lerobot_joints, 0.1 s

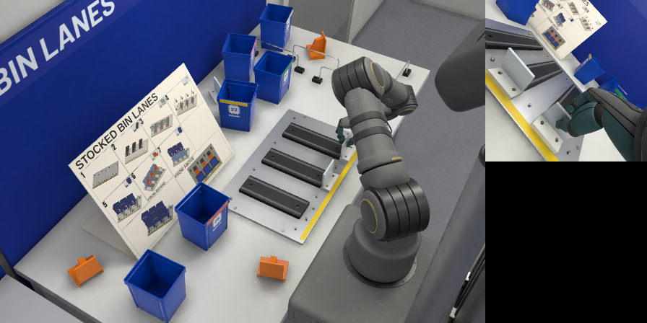R joints 41 61 -42 94 91 71 -135, 288 -381 56, 4 3 -100, 99 12 4, 0, tips 13 34 104, 17 45 105, 2 44 105. Torso joints 594. Base. Camera -34 682 1159, 36 -57 -74, -85 -52 -1
{"j1.pos": 41.5, "j2.pos": 61.4, "j3.pos": -41.9, "j4.pos": 94.4, "j5.pos": 90.6, "j6.pos": 71.1, "j7.pos": -134.6, "grip.pos": 0, "thumb_x.pos": 13.2, "thumb_y.pos": 33.8, "thumb_z.pos": 104.1, "index_x.pos": 17.4, "index_y.pos": 45.4, "index_z.pos": 105.0, "middle_x.pos": 1.9, "middle_y.pos": 44.5, "middle_z.pos": 104.5, "t1.pos": 593.7, "forward.pos": 0.0, "left.pos": 0.0, "turn_left.pos": 0.0}

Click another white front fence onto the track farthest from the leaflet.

{"j1.pos": 42.0, "j2.pos": 62.6, "j3.pos": -41.2, "j4.pos": 93.8, "j5.pos": 91.3, "j6.pos": 70.7, "j7.pos": -135.3, "grip.pos": 0, "thumb_x.pos": 14.9, "thumb_y.pos": 62.8, "thumb_z.pos": 88.1, "index_x.pos": 16.1, "index_y.pos": 25.4, "index_z.pos": 94.3, "middle_x.pos": 4.1, "middle_y.pos": 36.0, "middle_z.pos": 99.8, "t1.pos": 593.7, "forward.pos": 0.0, "left.pos": 0.1, "turn_left.pos": 0.0}
